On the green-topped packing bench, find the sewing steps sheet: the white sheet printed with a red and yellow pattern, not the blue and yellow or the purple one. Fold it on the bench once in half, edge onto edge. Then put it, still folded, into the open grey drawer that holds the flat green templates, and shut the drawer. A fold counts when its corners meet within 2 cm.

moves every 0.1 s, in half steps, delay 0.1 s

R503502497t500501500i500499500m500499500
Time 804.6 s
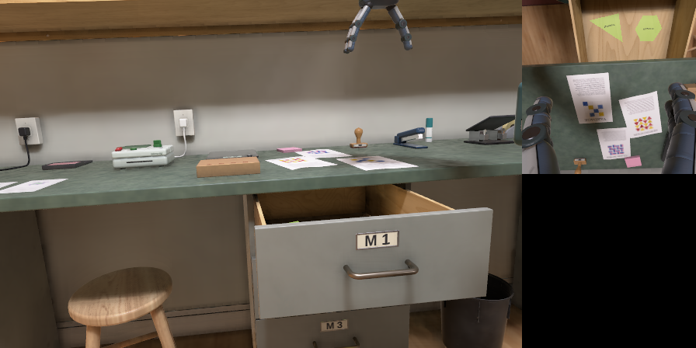C510 R558469427500600500400500491106t500437622i510562623m490562623e593414381

R499508507503508503500t500509500i500491500m500491500
R489520523506518509500t500512500i500488500m500488500
R477534539510530516500t500511499i500489499m500489499
R471546554514540520500t500508499i500490499m500490499
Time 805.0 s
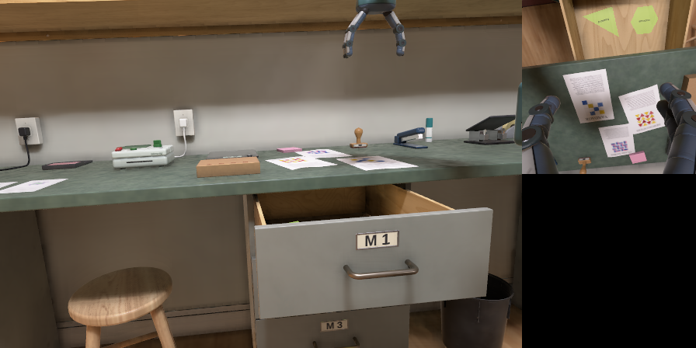C510 R555473432494600504400494505089t500448623i510551624m490551624e592415383

R467550561514546523500t500507500i500489500m500489500
R464550563514546523500t500506500i500488500m500488500
R464550563517546523500t500506500i500488500m500488500
R463552562517548523500t500507500i500488500m500488500
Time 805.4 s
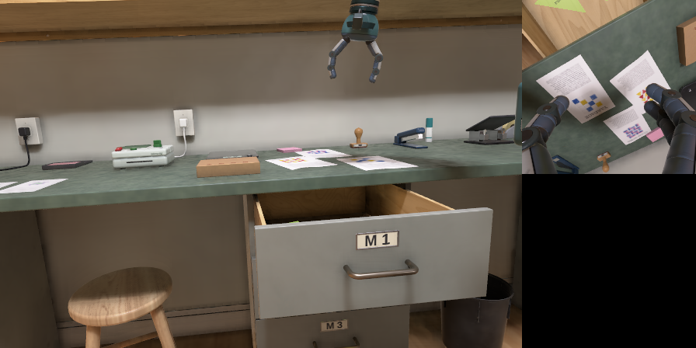C510 R548483445484597516408479533071t500454622i510540623m490540623e589418388

R464552561515548524500t500507500i500488500m500488500
R463552562517548526500t500508500i500488500m500488500
R464550563518548524500t500509500i500495500m500495500
R463550562517548523500t500509500i500495500m500495500
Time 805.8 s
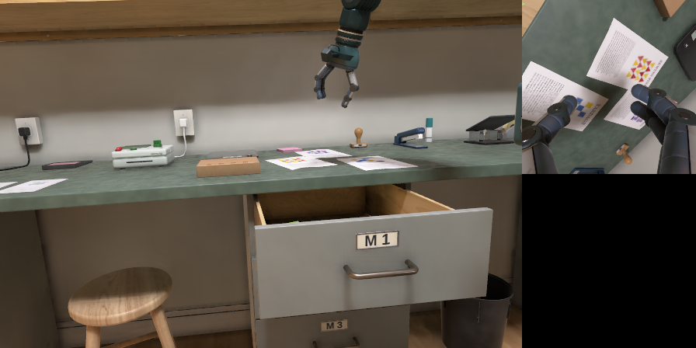C510 R539495460477591535431460560049t500463622i510526623m490526623e583423394

R467546555517548523500t500511500
R474536542517548523500t500503499i500496499m500496499
R477534537515540521500t500513497i500488497m500488497
R476540541517530517500t500502500i500498500m500498500
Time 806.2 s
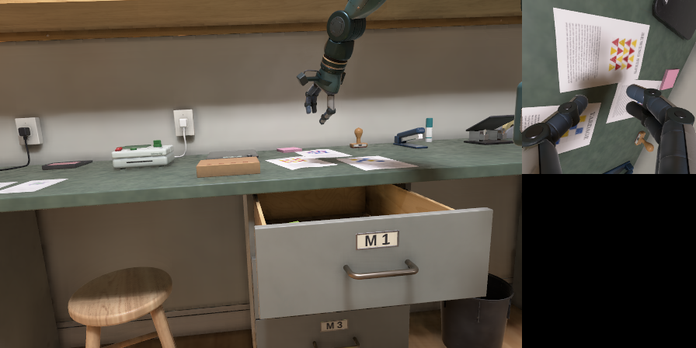C510 R532504472478582553463443574036t500472622i510522623m490522623e574432398

R474556551514518511500t500513497i500492498m500492498
R473570561513508507500t500499501i500505501m500505501
R479568555513502504500i500505501m500505501
R486556540513500504500
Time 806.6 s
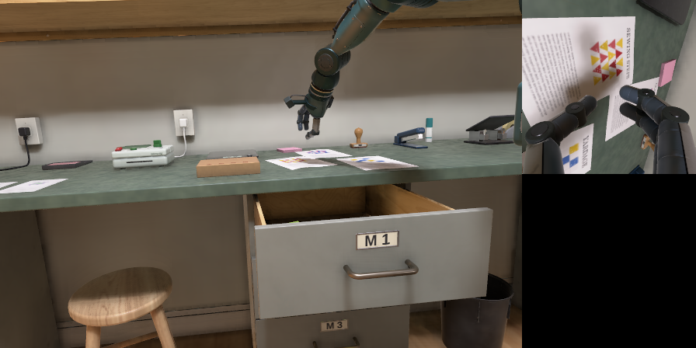C510 R526517484479575562476434572024t500480621i510518622m490518622e567448403

R493534521
R499512507
hold
hold
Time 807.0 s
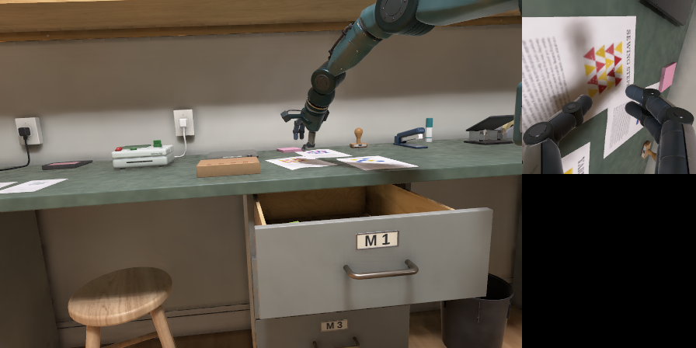C510 R525523489478572565477431569031t500477622i510522623m490522623e565459406

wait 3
R504500496
hold
hold
R503502497
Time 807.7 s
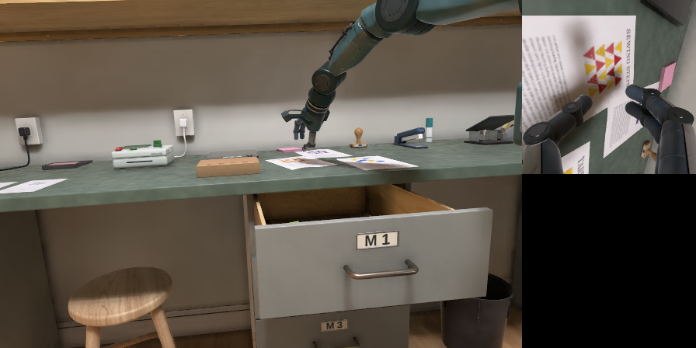C510 R525522489478572566477431569031t500477622i510522623m490522623e565459406

R500510497
R499518499
R496526499500498500500
R496532501499498499500
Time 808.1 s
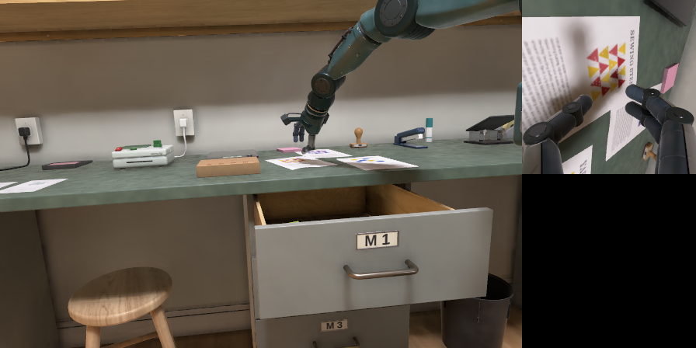C510 R524525489478572565477431569031t500477622i510522623m490522623e565461406

R497530500
R499524499
R500516497
R503512497
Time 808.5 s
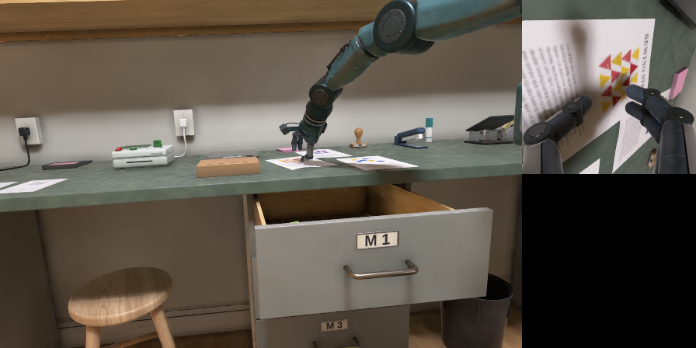C510 R523531489478573565476432569031t500477622i510522623m490522623e565467408

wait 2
Rt500496501
Rt500496502
R503504497t500495502
R504504484496504499500t500494502
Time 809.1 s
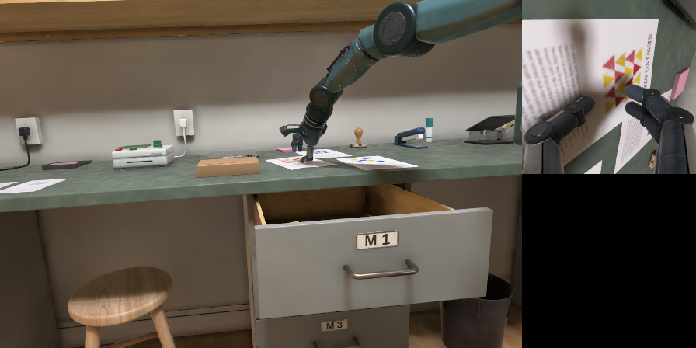C510 R523532489478573565476431569029t500480621i510522623m490522623e565468408

R509504469489508497500
R513504453482510496500t500493502
R514506443477512494500t500492502
R514506438476514493500t500491502
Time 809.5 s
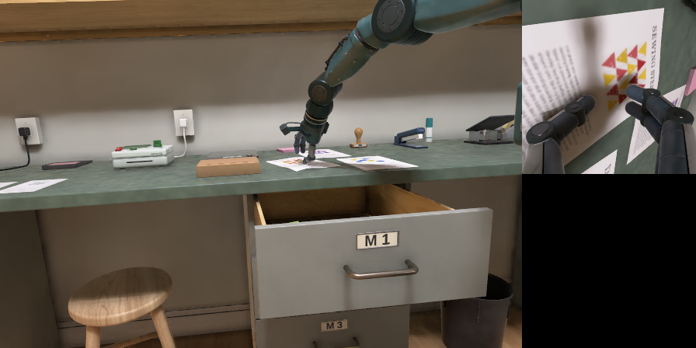C510 R525532480484581557479441578029t500480622i510522623m490522623e563461405

R516508436476514493500
R517508438475514494500t500490501
R517510438473514496500
R516510436473514496500t500489502
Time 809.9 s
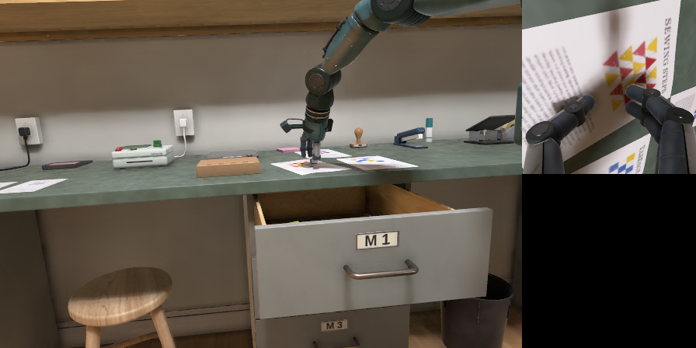C510 R528533469492589545485454588029t500479622i510522623m490522623e562456403

R516510436476514496500t500489502
R516510436476508496500t500489502
R516512439475504497500t500489502
R513512451479502498500t500489502
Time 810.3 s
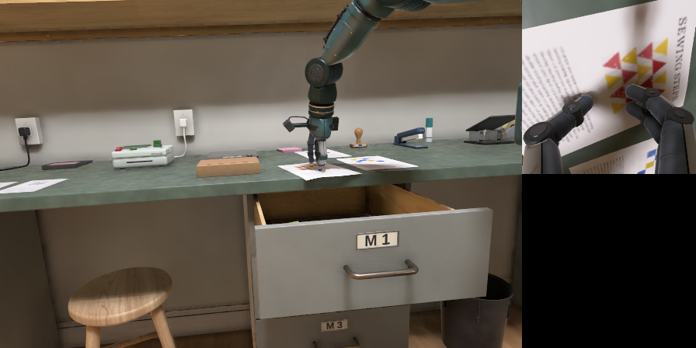C510 R531533455497596528491471595031t500477622i510522623m490522623e561450400

R510510462484500499500
R506510477
hold
Rt500491502
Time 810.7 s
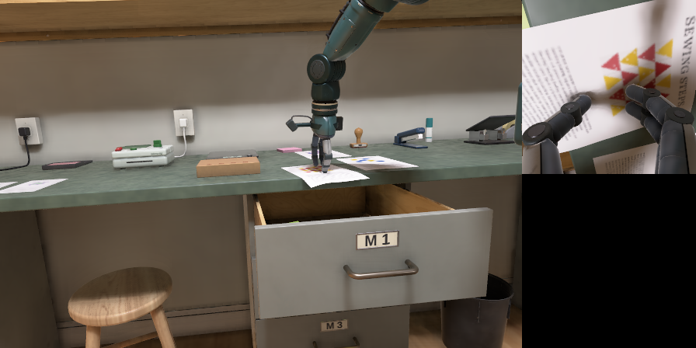C510 R532534449498598520491480598033t500476622i510522623m490522623e562447400

hold
Rt500489502i500502500m500502500
R501508496497496500500
R500508497494490497500t500488502i500502500m500502500
R500508500492484497500
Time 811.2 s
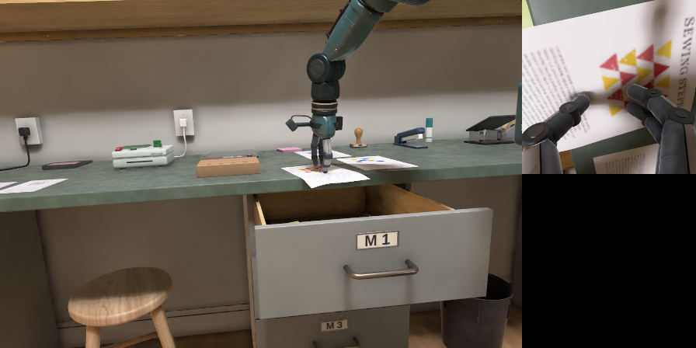C510 R532534449498598518489482598036t500473622i510524623m490524623e562448400

R500510500490482499500t500491501
R500510500486484497500t500493501
R501510499483490497500t500495501
R500510500486496497500t500497501
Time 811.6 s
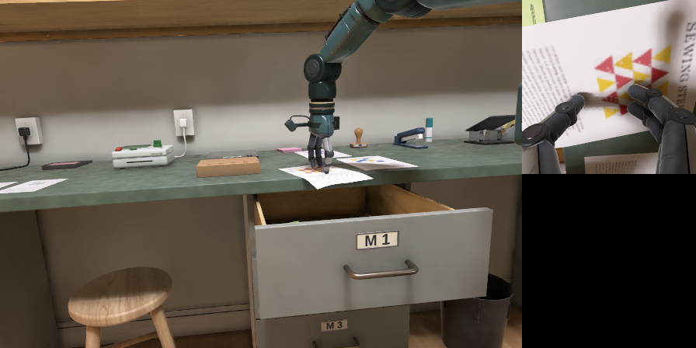C510 R531534449498600508477492597042t500469623i510525623m490525623e563452403

R501508499489498497500t500499500
Rt500501500
Rt500502500
R501504499500500500500t500503500
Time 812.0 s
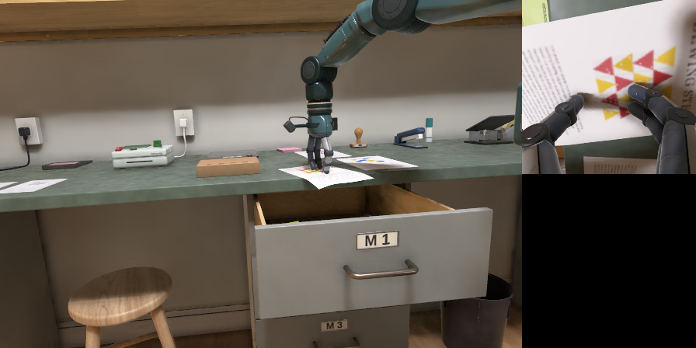C510 R531535449500600500476500597042t500469623i510525623m490525623e563458406

R501504499t500504500
Rt500504499
Rt500505499
Rt500504499
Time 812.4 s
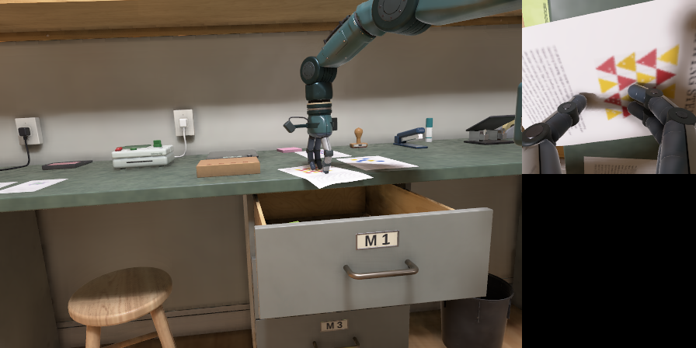C510 R531535449500600500476500597039t500471623i510525623m490525623e563459406

Rt500504499i500497500m500498500
Rt500507498i500494499m500494499
Rt500509498i500492499m500492499
Rt500506499i500494499m500494499
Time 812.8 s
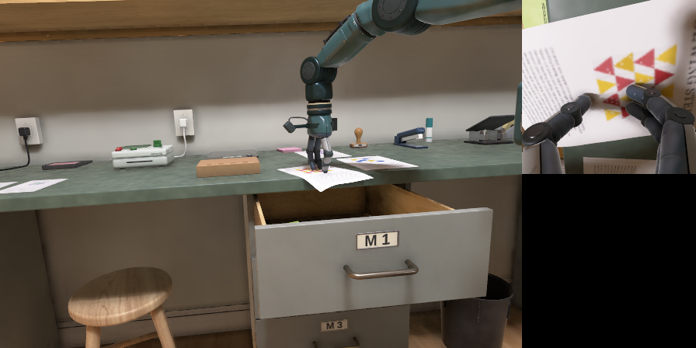C510 R531535450500600500476500597028t500478621i510520622m490520622e563459406

Rt500496501i500505501m500505501
Ri500508501m500508501
Ri500509501m500508501
R503498497500496500500i500507501m500506501
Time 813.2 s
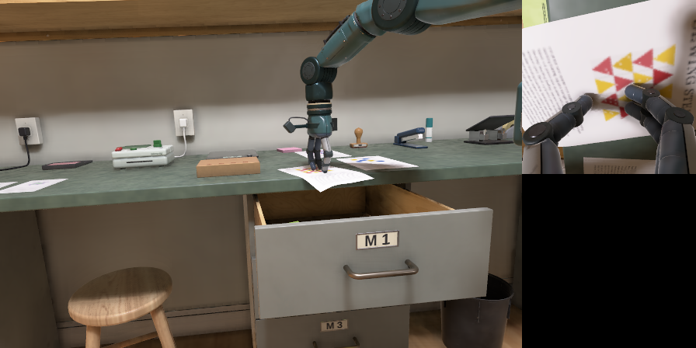C510 R531535449500600500476500597033t500476622i510523623m490523623e563459406

R500494497500492500500i500505501m500504501
R499496499500486500500i500501500m500501500
R499500499500480500500i500498500m500498500
R499504499501486501500i500497500
